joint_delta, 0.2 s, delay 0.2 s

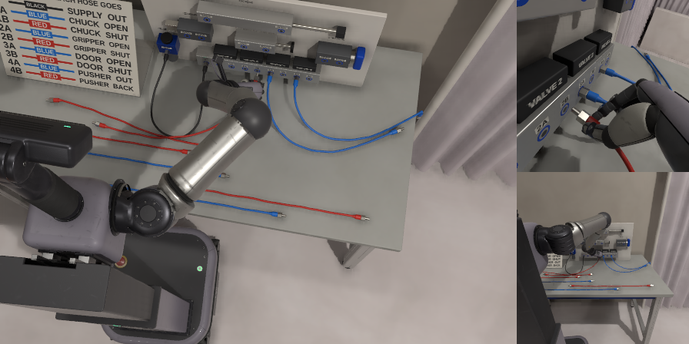R joints 111 45 28 104 45 69 7, 532 -326 855, 58 -5 -81, -8 -100 0, 2, tips 16 28 104, 14 48 106, 5 37 53, -9 36 47. Torso joints 783. Base. Camera -178 -425 2281, 30 4 -95, 9 -100 -2

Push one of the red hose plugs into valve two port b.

R500501500501498499502498t498509497i501491496r500500501 B500500500
